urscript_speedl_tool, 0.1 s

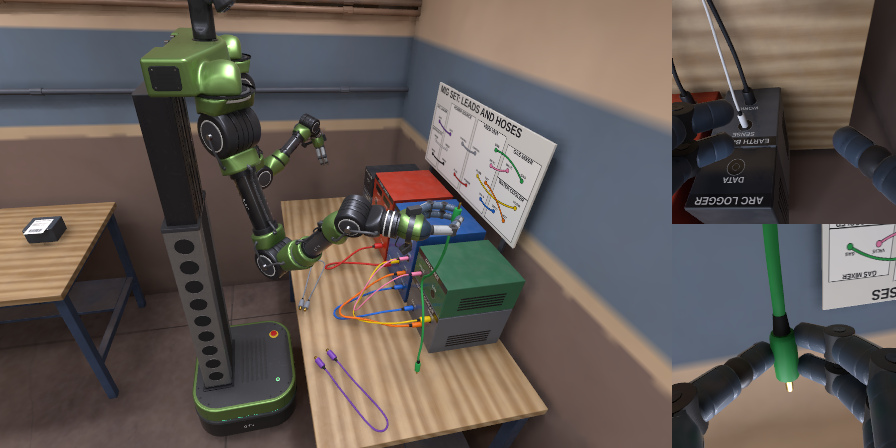R 292 437 690, 93 2 38, -38 0 93, 12, tips 0 -14 144, 12 14 145, -12 15 146. L -21 751 1670, 34 94 1, -1 0 100, 60, tips 0 39 137, 12 -38 138, -12 -38 138. Base. Camera 1061, 2 56 83, 100 -4 0

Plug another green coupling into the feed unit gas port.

speedl(in_tool([0.000, 0.000, 0.000, 0.00, 0.00, 0.00]), a=5) # right
rq_move(255) # right
set_thumb([0.000, 0.000, 0.000]) # right
set_index([0.000, 0.000, 0.000]) # right
set_middle([0.000, 0.000, 0.000]) # right
speedl(in_tool([0.000, 0.000, 0.000, 0.00, 0.00, 0.00]), a=5) # left
rq_move(134) # left
set_thumb([0.000, 0.000, 0.000]) # left
set_index([0.000, 0.000, 0.000]) # left
set_middle([0.000, 0.000, 0.000]) # left
set_base([0.000, 0.000, 0.00])
